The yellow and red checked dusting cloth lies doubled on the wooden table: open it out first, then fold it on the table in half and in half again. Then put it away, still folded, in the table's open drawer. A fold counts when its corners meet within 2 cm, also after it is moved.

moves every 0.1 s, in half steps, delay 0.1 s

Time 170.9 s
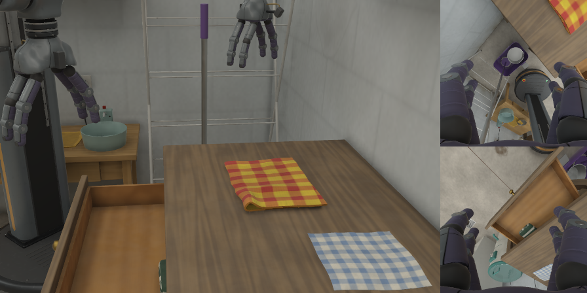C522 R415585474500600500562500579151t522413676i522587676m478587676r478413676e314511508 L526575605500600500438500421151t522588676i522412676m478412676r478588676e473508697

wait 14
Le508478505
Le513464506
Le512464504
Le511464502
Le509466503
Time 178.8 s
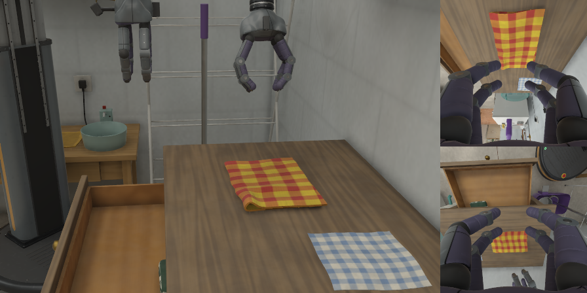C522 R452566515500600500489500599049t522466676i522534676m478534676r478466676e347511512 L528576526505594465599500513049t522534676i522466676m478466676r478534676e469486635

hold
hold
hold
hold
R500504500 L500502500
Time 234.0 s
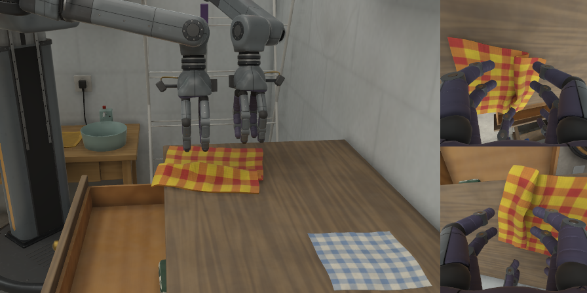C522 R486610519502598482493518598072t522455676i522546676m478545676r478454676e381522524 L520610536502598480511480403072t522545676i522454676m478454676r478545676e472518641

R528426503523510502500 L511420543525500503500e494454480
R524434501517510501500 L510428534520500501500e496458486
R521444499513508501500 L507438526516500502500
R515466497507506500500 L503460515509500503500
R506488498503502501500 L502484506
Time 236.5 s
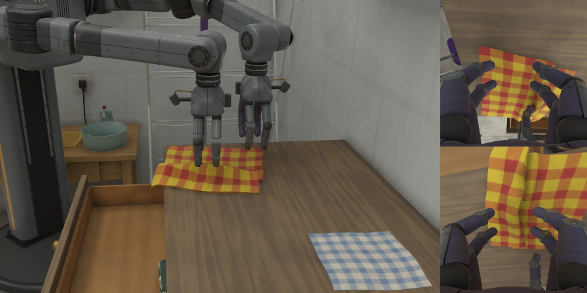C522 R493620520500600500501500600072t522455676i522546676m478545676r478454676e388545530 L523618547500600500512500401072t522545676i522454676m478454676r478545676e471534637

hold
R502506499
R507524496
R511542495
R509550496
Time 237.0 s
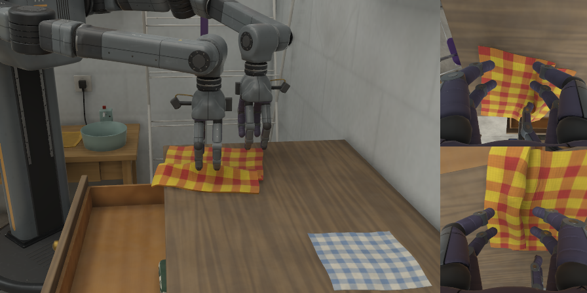C522 R494623520500600500502500600072t522455676i522546676m478545676r478454676e389546531 L523619547500600500512500401072t522545676i522454676m478454676r478545676e470534637

R506546498
R503538498499502498500
R500526500
R500512500
Ri500499500 L500500500
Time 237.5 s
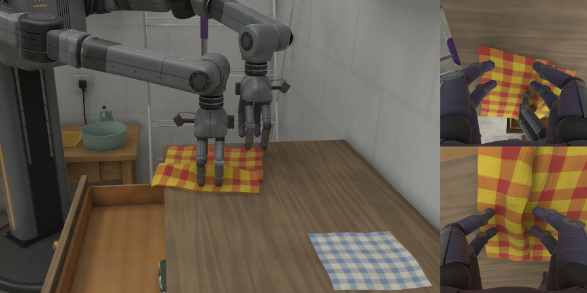C522 R495633519500600500502500600072t522455676i522546676m478545676r478454676e391551536 L523619547500600500512500401072t522545676i522454676m478454676r478545676e470534637

hold
hold
R500506500t500495500i500504499m500506500r500495500
Rt500484499i500515499m500517500r500485500
R500508500t500473499i500526499m500528499r500473499
Rt500467497i500536497m500537497r500464497
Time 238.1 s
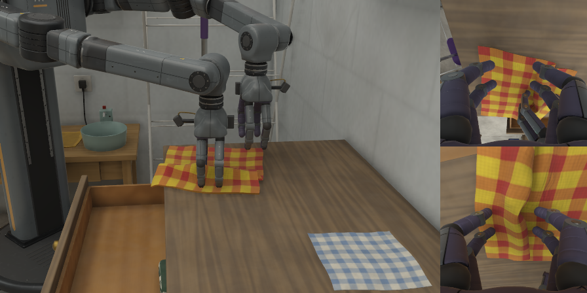C522 R495633519500600500502500600089t522445676i522553676m478554676r478446676e391551536 L523619547500600500512500401072t522545676i522454676m478454676r478545676e470534637

R498506501t500464495i500542494m500542494r500459494
Rt500473496i500538492m500538491r500463492
R498502501500498500500t500487498i500525493m500523493r500476493
R501500502500496500500t500500502i500498502m500497502r500498500
R501500502500496500500t500507504i500485507m500484507r500514506
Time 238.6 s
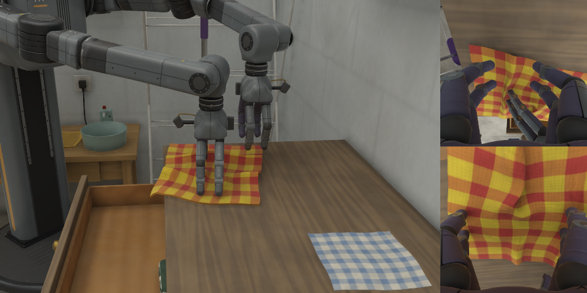C522 R495634519500600500501500600151t522404671i522606668m478606668r478394668e391551536 L523619547500600500512500401072t522545676i522454676m478454676r478545676e470534637

R501500502t500508504i500483507m500484507r500517507
R501500502500496500500t500509504i500490504m500491504r500512505
R501502502t500508503i500493503m500494503r500507503
R501504502500496500500t500506502i500494502m500495502r500505502
Rm500495502
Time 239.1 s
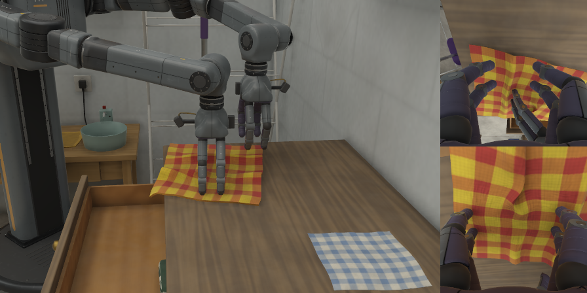C522 R495633519500600500498500600151t522412676i522590675m478590675r478411675e392551536 L523619547500600500512500401072t522545676i522454676m478454676r478545676e470534637

R501506502500496500500i500495502
Rm500496501r500503501
R500506500500496500500m500496501
R500506500500496500500t500501500r500502501
R501506502500496500500m500498501
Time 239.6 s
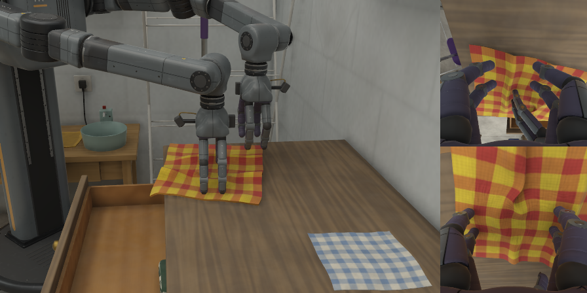C522 R496633520500600500495500600151t522415677i522587676m478586676r478413676e392551537 L523619547500600500512500401072t522545676i522454676m478454676r478545676e470534637

R501506502500496500500t499500500r500501501
R500506500500496500500t500499500
R500506500500496500500m500501500
R500506500500494500500i500499500r500501500
hold
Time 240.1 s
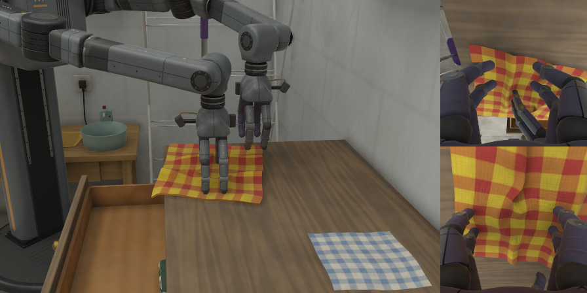C522 R496633520501600500492500600151t522413676i522586677m478586677r478413676e392551537 L523619547500600500512500401072t522545676i522454676m478454676r478545676e470534637

R500506500500496500500m500501499
R501506502500496500500t499499500i500499500
R501506502500494500500i500499500m500501499
Ri500501500m500502500r500500501
R498506501
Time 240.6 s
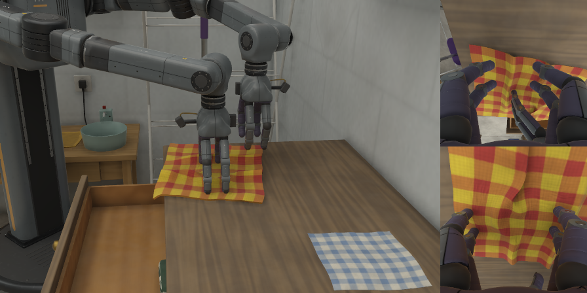C522 R496633520501600500489500599151t522412676i522586676m478587676r478413676e393551538 L523619547500600500512500401072t522545676i522454676m478454676r478545676e470534637

Rm500501500
Rt500501500r500501500
hold
Rt500502500
Rr500501500
hold
R500510500m500499500r500501500
R500512500500498500500
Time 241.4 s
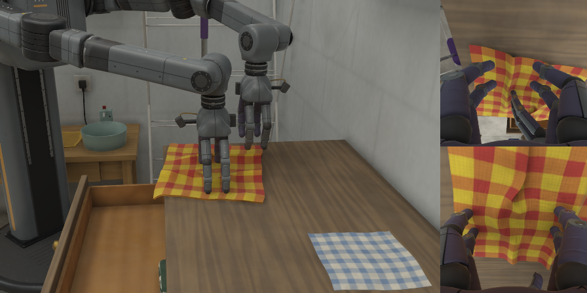C522 R496633521501600500489500599151t522412675i522588676m478588676r478412676e392551537 L523619547500600500512500401072t522545676i522454676m478454676r478545676e470534637

R501512502500492500500
R505512504501484502500t500501501
R506512506499482503500m500499501
R506512506500482500500m500499501
R505512504500480500500t500502501
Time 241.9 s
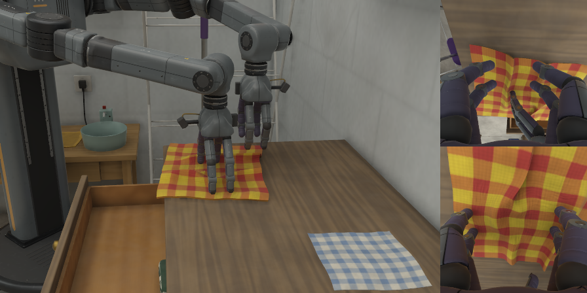C522 R497633521500600500479500598151t522412676i522589676m478588676r478411675e394551540 L523619547500600500512500401072t522545676i522454676m478454676r478545676e470534637

R505510504500482500500i500498501
R502500503500488500500r500503501
R500486500i500497501
R500464500
R500446500500498500500i500499500r500499500
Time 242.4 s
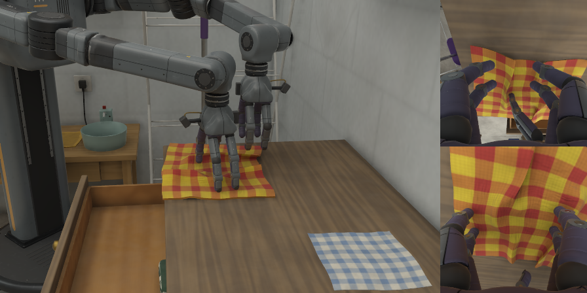C522 R498631522500600500470500595151t522413676i522587676m478587676r478414676e395551541 L524619547500600500512500401072t522545676i522454676m478454676r478545676e470534637

R498460501t500499500i500501500r500499500
hold
Rm500501499
hold
R499498503500498500500t500504500i500496500m500496500r500504500 L500496500t500496500i500504500m500504500r500496500
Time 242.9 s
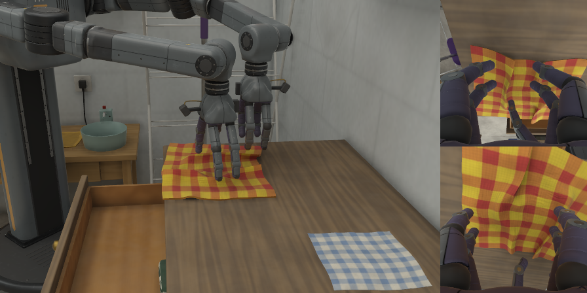C522 R498625522500600500469500595151t522412676i522588676m478587676r478413676e394547539 L523619546500600500512500401072t522545676i522454676m478454676r478545676e470534637

R494492513500486500500t500512500i500488500m500488500r500512500 L502476496498500497500t500489500i500512500m500511500r500489500
R489486526500474500500m500488500r500512500 L507456493496500493500t500491498i500513498m500513498r500487498
R486484533500468500500t500509499i500490499m500489499r500511499 L511448491496500493500t500498500i500502500m500502500r500498500
R487484535500466500500t500506499i500497499m500496499r500504499 L510452489496502493500t500498500i500503500m500503500r500497500
R491490534500466500500t500505500i500497500m500496500r500504500 L507458488497502495500t500485497i500519496m500520495r500480495
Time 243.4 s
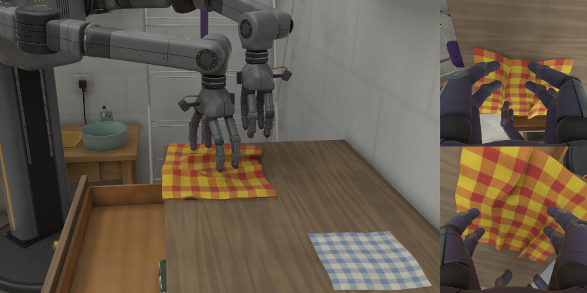C522 R496622528500600500450500587129t522426676i522574676m478573676r478427676e391546534 L526610545504600497512496401054t522537675i522464675m478464675r478536675e471530638

R494496535500466500500t500498501i500495501m500494501r500506501 L508464490497500495500t500497500i500502500m500503500r500498500
R495498537501466502500t500510502i500474501m500474501r500526501 L510470489494500494500t500492499i500511498m500512498r500489498
R498498537501466502500t500501500i500499500m500498500r500502500 L509474492494500494500t500507502i500491503m500491503r500509503
R499500539500466500500t500515500i500483500m500484500r500516500 L509474492497500495500t500504501
R501502538500466500500t500497498i500512498m500513499r500487499 L511476491497500495500
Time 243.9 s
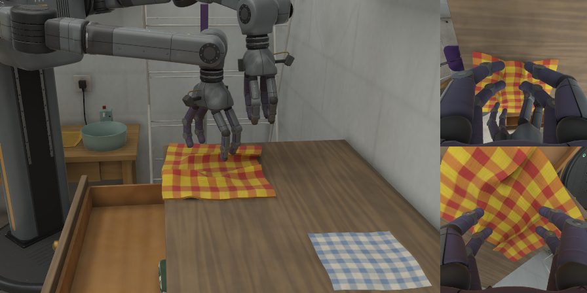C522 R495621538500600500425500566109t522433677i522561677m478559677r478441677e389545532 L528601542509599492511491401040t522531675i522471675m478472675r478528675e471525639

R501502538502466499500 L510480489496500493500m500496500
R502504539502466499500i500512499 L510480489496500493500i500499500r500502500
R503504538500466500500 L508480490495500496500m500499500
R504504540500466500500t500499500 L506482491495500496500
R507506541500466500500 L507486493497500495500
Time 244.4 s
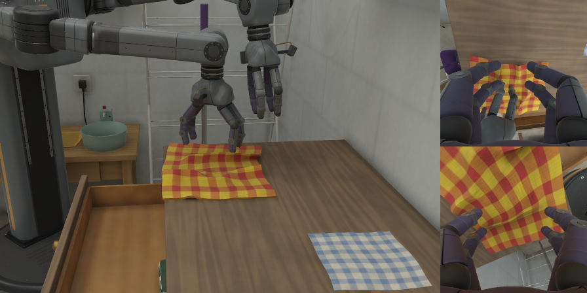C522 R495622548501600500407501537120t522431676i522570676m478569676r478431676e390546533 L531595539514598489510487401048t522534676i522466676m478466676r478534676e470523639

R508508542500466500500 L507488493498500497500
R510514541500468500500 L504492495
R513524542500470500500 L501496497499500498500
R512536533500476500500
R509544521500484500500
